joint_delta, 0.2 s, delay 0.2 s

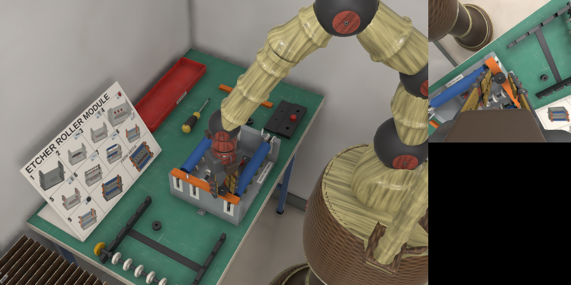R joints -20 4 43 108 0 25 -129, 431 144 138, 0 -1 -100, 51 86 -1, 42. Torso joints 361. Base. Camera 95 818 1232, 31 -57 -76, -88 -48 0

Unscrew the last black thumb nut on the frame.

R501499501500502499975500 B500500500
